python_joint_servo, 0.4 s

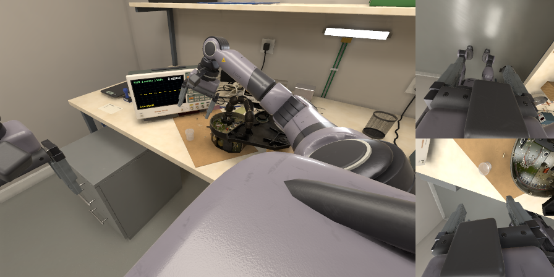R joints 47 65 -18 79 -104 98 -112, 482 -519 184, 30 16 -94, -87 -34 -34, 94. L joints 101 -1 -80 79 -80 102 -98, 401 -48 251, 0 0 -100, 0 -100 0, 94. Torso joints 356. Camera 108 -71 494, 46 -65 -61, -82 -58 0
right.servo_j([0.815, 1.140, -0.309, 1.370, -1.821, 1.719, -1.960])
right.gripper.move(0.094)
left.servo_j([1.769, -0.012, -1.398, 1.381, -1.405, 1.772, -1.714])
left.gripper.move(0.094)
torso.move(0.356)

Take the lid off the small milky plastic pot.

right.servo_j([0.877, 1.097, -0.363, 1.309, -1.885, 1.743, -1.942])
right.gripper.move(0.060)
left.servo_j([1.758, 0.001, -1.399, 1.426, -1.445, 1.721, -1.729])
left.gripper.move(0.072)
